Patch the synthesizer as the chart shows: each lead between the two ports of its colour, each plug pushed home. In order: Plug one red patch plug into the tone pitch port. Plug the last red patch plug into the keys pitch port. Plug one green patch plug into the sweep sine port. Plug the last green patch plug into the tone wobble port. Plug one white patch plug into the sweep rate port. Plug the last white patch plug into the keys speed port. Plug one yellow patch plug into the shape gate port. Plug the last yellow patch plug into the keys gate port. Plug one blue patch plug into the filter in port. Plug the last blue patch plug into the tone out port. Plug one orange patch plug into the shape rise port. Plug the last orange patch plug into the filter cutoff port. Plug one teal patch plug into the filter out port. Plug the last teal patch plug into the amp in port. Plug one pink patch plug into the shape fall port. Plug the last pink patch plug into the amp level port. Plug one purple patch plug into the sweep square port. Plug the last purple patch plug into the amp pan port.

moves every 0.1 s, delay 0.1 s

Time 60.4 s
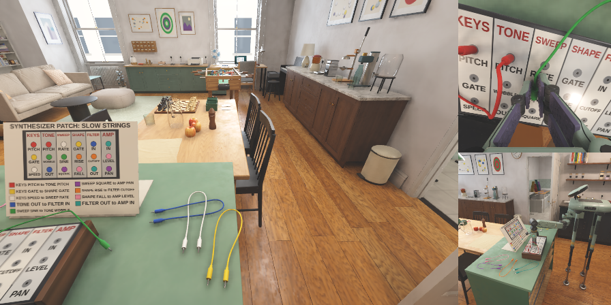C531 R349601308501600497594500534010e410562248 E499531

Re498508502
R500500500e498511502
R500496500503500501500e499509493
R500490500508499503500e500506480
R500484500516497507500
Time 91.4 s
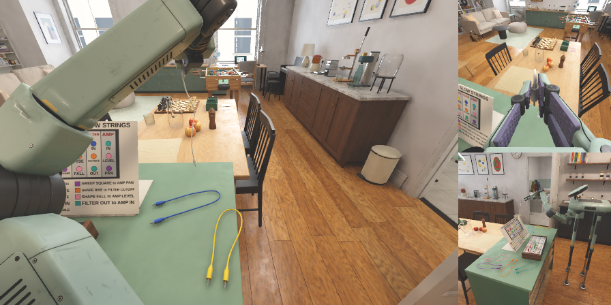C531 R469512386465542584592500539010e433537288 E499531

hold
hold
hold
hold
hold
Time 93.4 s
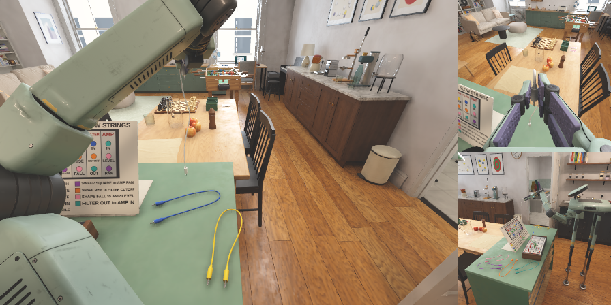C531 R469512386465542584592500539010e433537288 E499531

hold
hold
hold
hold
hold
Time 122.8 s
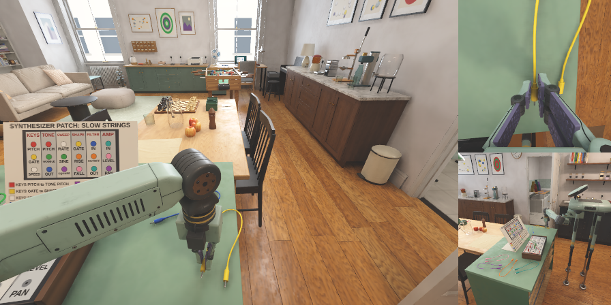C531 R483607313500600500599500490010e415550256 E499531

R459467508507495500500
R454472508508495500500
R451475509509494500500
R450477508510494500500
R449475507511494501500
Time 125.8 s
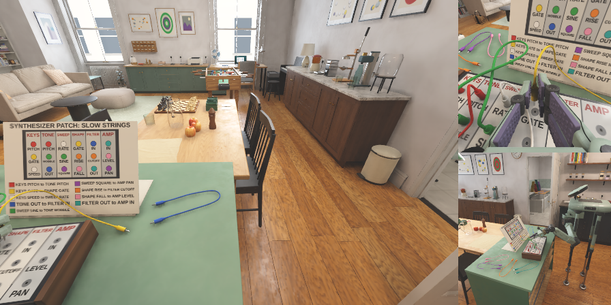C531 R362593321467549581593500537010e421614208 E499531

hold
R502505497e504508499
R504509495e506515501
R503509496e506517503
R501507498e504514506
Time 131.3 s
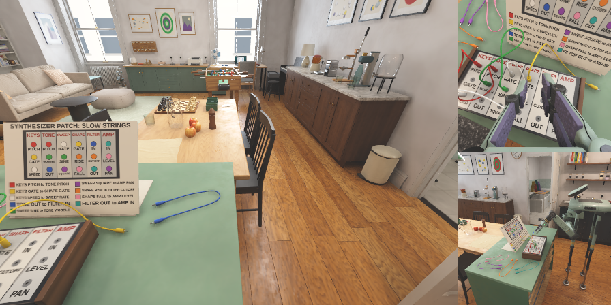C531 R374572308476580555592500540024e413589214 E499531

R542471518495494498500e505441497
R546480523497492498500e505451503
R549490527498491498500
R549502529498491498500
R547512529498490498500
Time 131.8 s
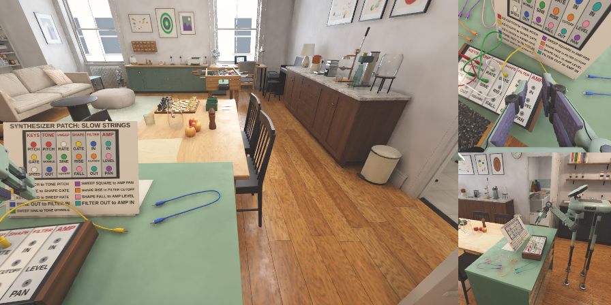C531 R398561319471584546585500552024e414564217 E499531

R542522527497488497500
R536532526496486496500
R528542524495483494500
R520548522493480491500
R512549517492478488500
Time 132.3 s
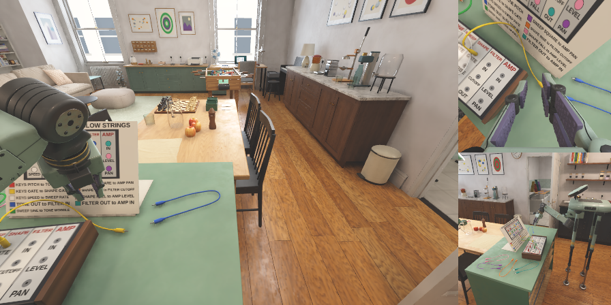C531 R418577333468590530568500573024e413555232 E499531

R505546512491477486500
R501541509491475483500e497507528
R500533507492475481500e500501520
R499524503494478482500e500502513
R499515501496483485500
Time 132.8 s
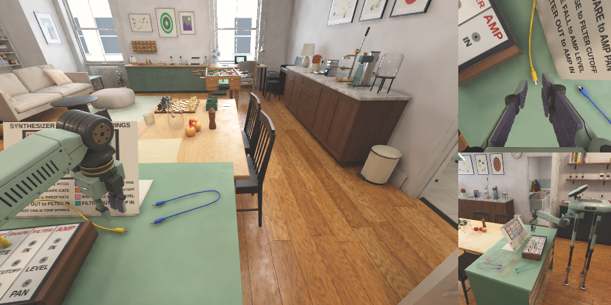C531 R420599339488599504530500596024e412556248 E499531

R499509500497488488500
R500505500499492493500
R500502500500497497500
hold
R500500501500500500500
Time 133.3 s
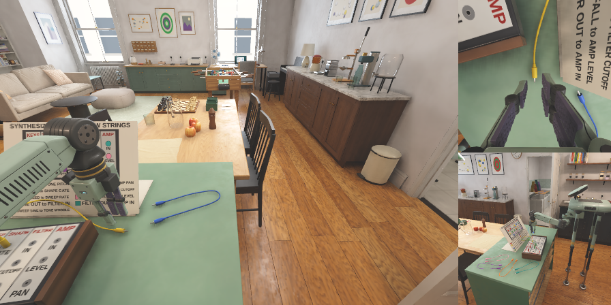C531 R419603339504600500514500599024e411559251 E499531

hold
R500500500
R498503500
R494510500500499500500
R490519501500498500500
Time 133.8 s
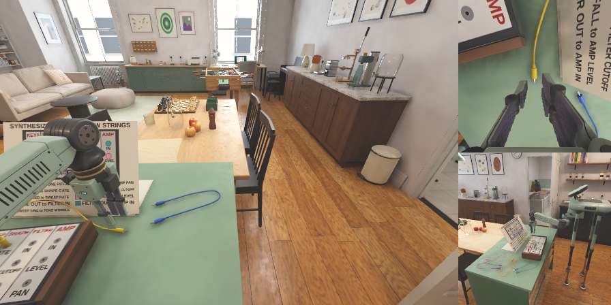C531 R419604339503600500513500599024e411560251 E499531

R489527501500497500500
R490529501
R495522500500499500500
R499512500
hold
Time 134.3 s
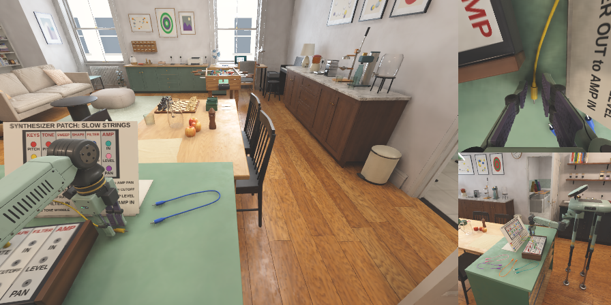C531 R415616339504600499510500600024e409566250 E499531

R500501500
hold
hold
R500500500500500500476
hold
hold
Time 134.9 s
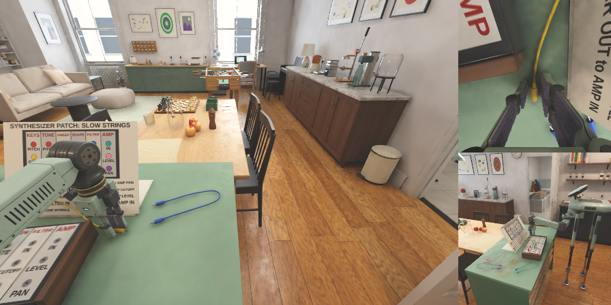C531 R415616339504600500510500600019e409566250 E499531

hold
hold
hold
hold
hold
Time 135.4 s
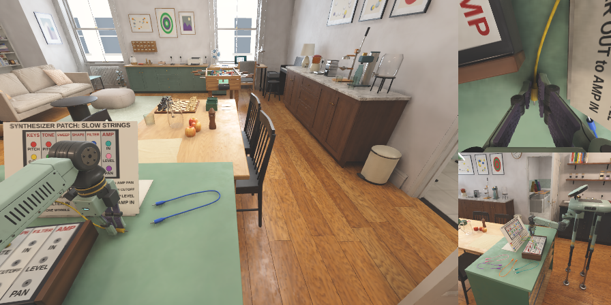C531 R415616339504600500510500600011e409566250 E499531

R500497500
R500490500500500501500
R500480499500502502500
R501468497500505503500
R501457496501507505500
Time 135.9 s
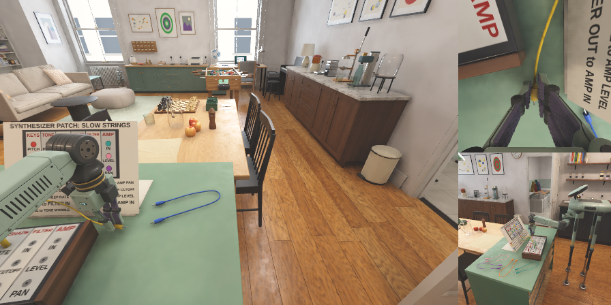C531 R415610339502600500512500599010e410563250 E499531

R501446494502510509500
R501442492502514511500
R499440489504517513500e510473487
R493442487505518515500e509478481
R483448485506517516500e505489478
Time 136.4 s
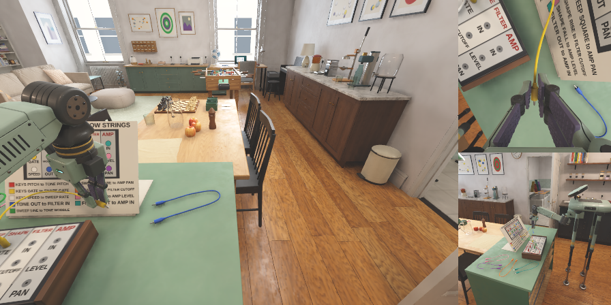C531 R415580335483598508536499593010e414549246 E499531

R471457485506514515500e502497475
R458466484507512514500
R450476483507508512500
R443485483507505511500
R441492484507504510500
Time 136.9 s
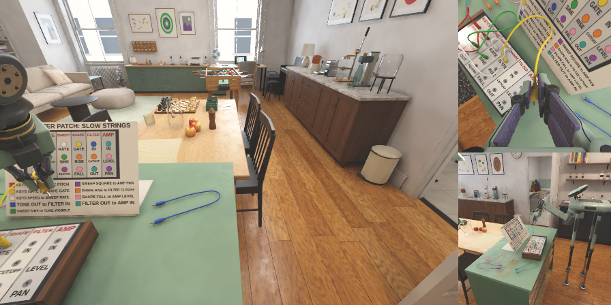C530 R395562326463589525555500583010e416547232 E499531

R439495483507503510500
R439497482507503511500
R439499482507503511500
R439503483508503511500
R439507483509503511500
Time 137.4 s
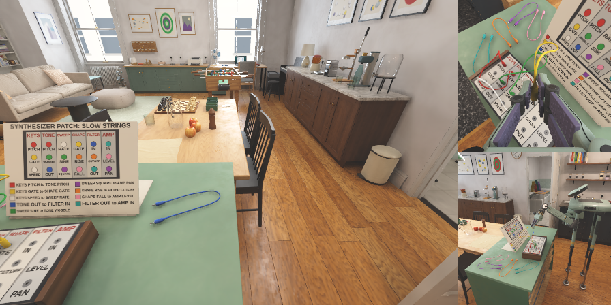C531 R363560317450578538561500580010e415556220 E499531

R440513483510503512500
R443519485510504512500
R447525487510504512500
R452533488509503511500
R461539488509502510500
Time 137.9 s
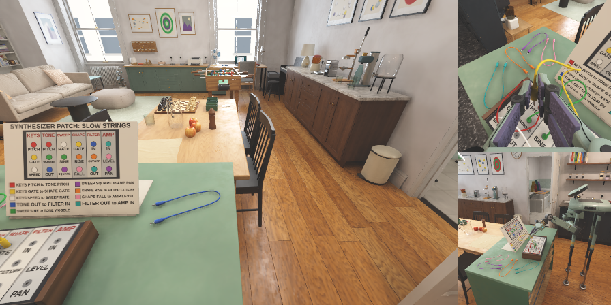C531 R333569309439559553566500575010e414574212 E499531

R471543490507502508500
R482542491505502506500
R492537494504501504500
R497530495e506533498
R500519497e504527503
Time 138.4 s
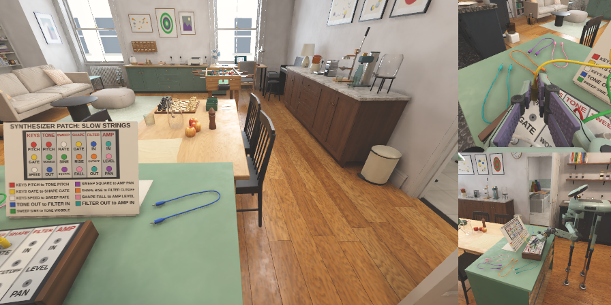C531 R321589304435546561568500573010e417595206 E499531

R501511499e502517504
R501505499
hold
R500500500
hold
hold
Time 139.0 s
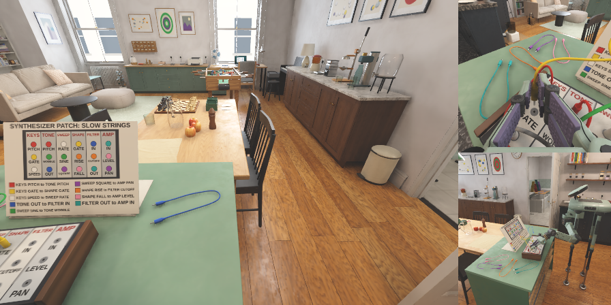C531 R322593304435546561568500573010e418603207 E499531

Re500510506
Re500517511
R500502500e501518511
R503504497e503514504
R505506495
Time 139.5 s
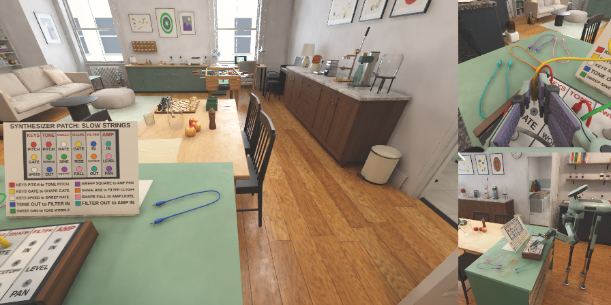C531 R322593304435546561568500573010e418609211 E499531

R503507496
R501507499
R501507500
R501507499
R502504498
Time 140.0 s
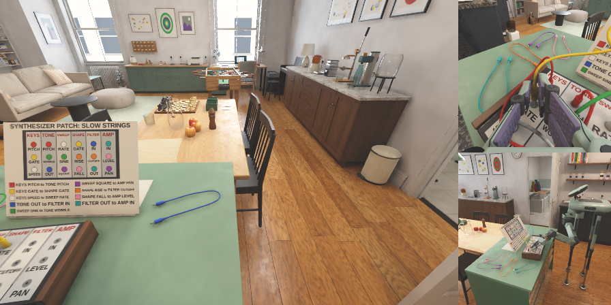C531 R323596302435545561568500573010e420612210 E499531

R504504496
R505504495
R505504495
R504504496e502505499
R503504497e502507502
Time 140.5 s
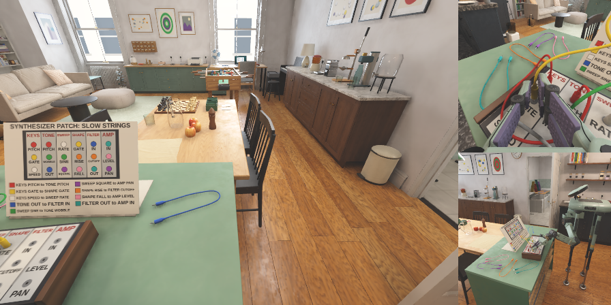C531 R325597301434544561568500573011e421614208 E499531

R501504498
R500503500499500498500
R499503501495500494500
R499503501491500490500
R499502501489500488500
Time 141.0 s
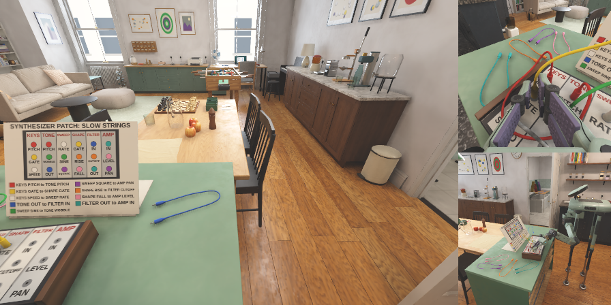C530 R325597301437550559568500573010e420614210 E499531

R499502501490500489500
R500502501494500493500
R500502500
hold
hold
R501505500
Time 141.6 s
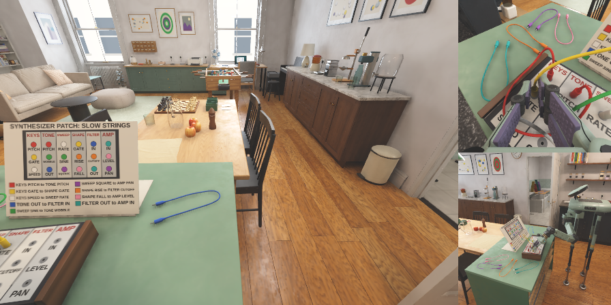C531 R324597301444564553568500573010e415602213 E499531

R501508499
R501510499
R500512500
R500511500
hold
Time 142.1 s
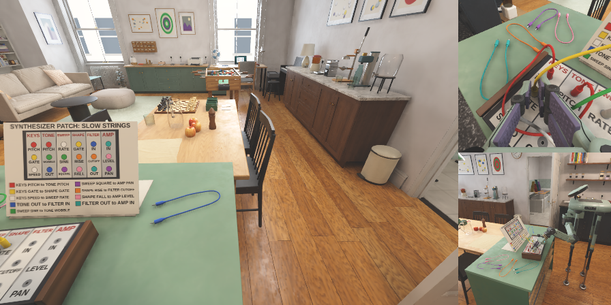C530 R325598301443563553568500573010e416604213 E499531

R500505500
R500501501
R500500501
hold
hold
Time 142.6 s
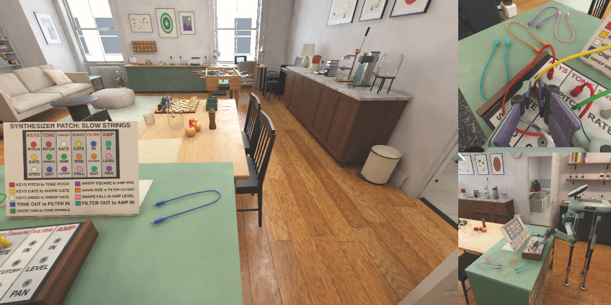C531 R325598301444564553568500573010e416603213 E499531

hold
R500500500500500500515
R500500500500500500513
hold
R500500500
hold
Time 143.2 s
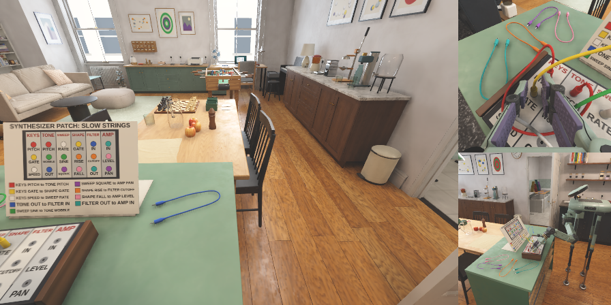C531 R325598301444564552568500573024e415603213 E499531

R502497498
R504493495
R509484491499500499500
R514474487497500497500
R520461487496502496500
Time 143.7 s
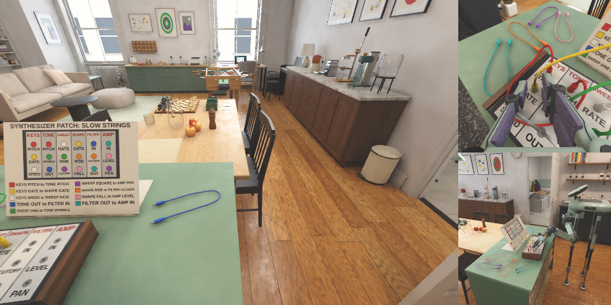C531 R328594298445565552568500573024e416601211 E499531

R526455487495505495500
R531454494495509495500
R537456502495514495500
R543461512497519497500
R548466520498523498500
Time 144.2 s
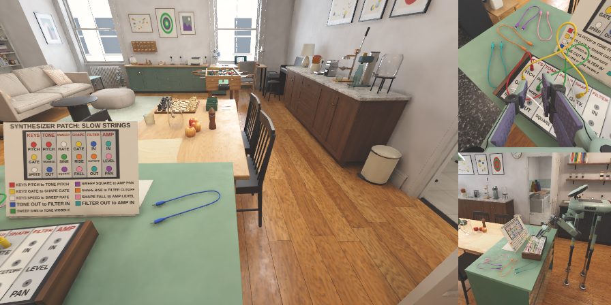C531 R344571295458573553579500562024e415585209 E499531

R551474526499526499500
R552480528500527500500
R554485530499527499500
R555490531497527499500
R555497532495525499500
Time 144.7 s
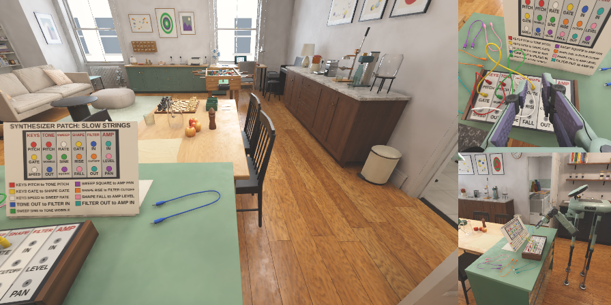C530 R371559308486575565598501520024e413579215 E499531

R556502531493524499500e496485518
R557508531492523499500e496483520
R554512529492520500500e498484515
R554518528492520501500e498488515
R552521525493519501500e497495518
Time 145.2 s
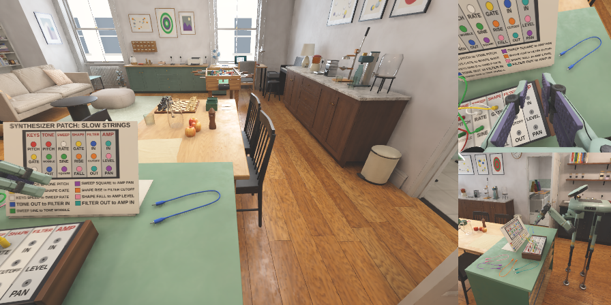C531 R401562324511583554598501480024e410572225 E499531

R552526524495519501500
R550529523496519501500
R548532524495521502500
R543533526494522503500
R537536531491524506500
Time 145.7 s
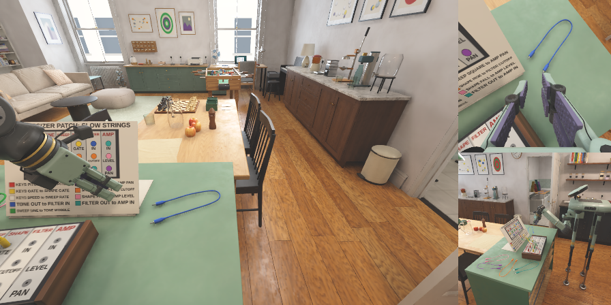C530 R427577337524589539584501446024e408573237 E499531

R529537535489525510500e503485549
R519535538489526514500e508475551
R511533539488526517500e515466555
R504529536489524517500e518470552
R500524533491521517500
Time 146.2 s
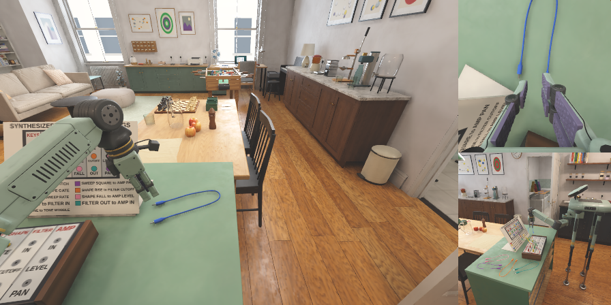C531 R439596356514599508549500413024e412564264 E499531

R497516524495515513500
R497511516497510509500
R497505509499505506500
R499501503500502503500
R499500500
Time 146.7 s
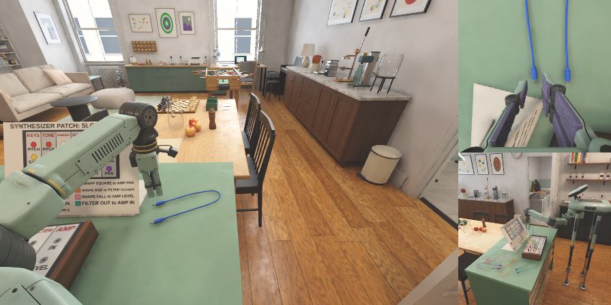C531 R439603366497600499530500405024e419559281 E499531

hold
hold
hold
R503505501500498501500
R506511502499496503500
R509518504498494505500
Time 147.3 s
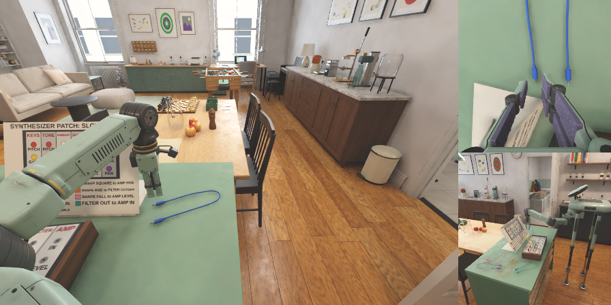C530 R439603366496600499531500405024e419559281 E499531

R510522505498493505500
R507521503499495504500
R503519500
R501514500500499501500
R499509500
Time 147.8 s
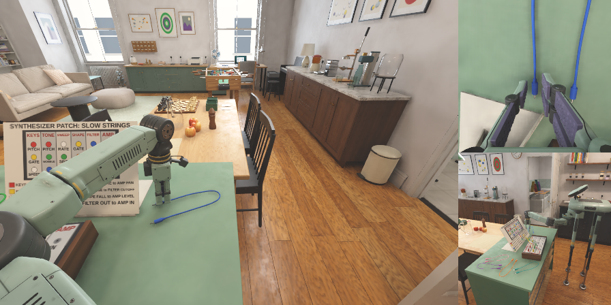C531 R443614367489599496539500408024e420562285 E499531

R500504500
hold
hold
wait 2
R500500500500499500500
hold
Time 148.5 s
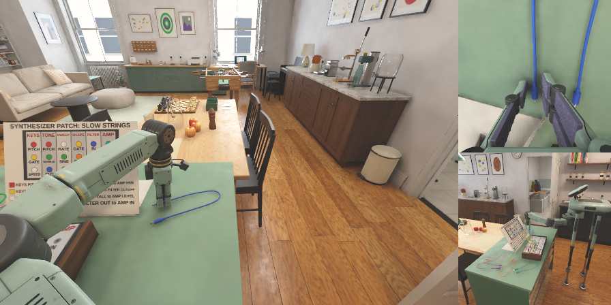C531 R442616367489599495540500408024e420563285 E499531

hold
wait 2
R500500500500501499500
hold
R500500499500501500500
hold
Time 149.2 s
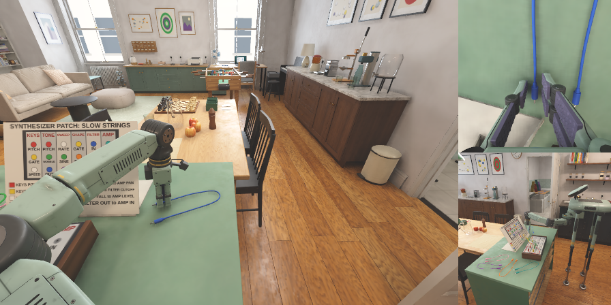C531 R442616367490599495539500408024e420563285 E499531

hold
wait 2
R500500501499499500500
hold
R500500500500499500500
hold
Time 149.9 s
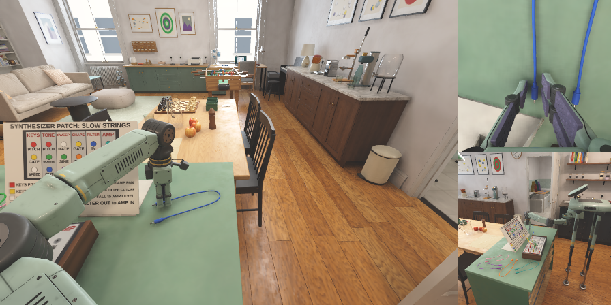C531 R443616367489599495540499408024e420563286 E499531

hold
hold
R500500501
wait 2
R500500500500501500500
hold
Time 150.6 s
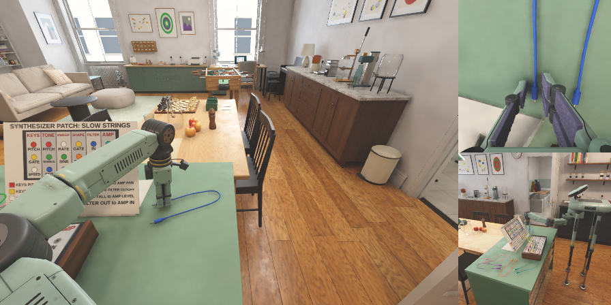C531 R442616368489599495540500408024e420563285 E499531

hold
R499501500501500498500
R499501499502499496500
R499501499503499495500
R499501500503499495500
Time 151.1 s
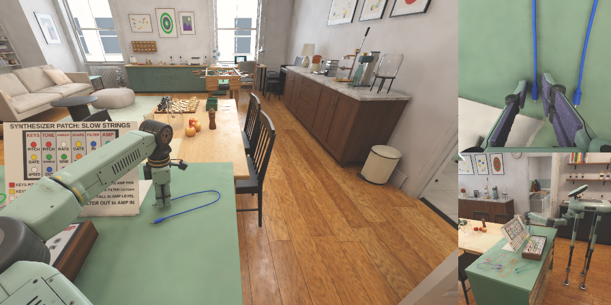C531 R442616367492600496540500408024e419564284 E499531

hold
R500500500500500498500
hold
R500500500500500500500
R500500500500500500476
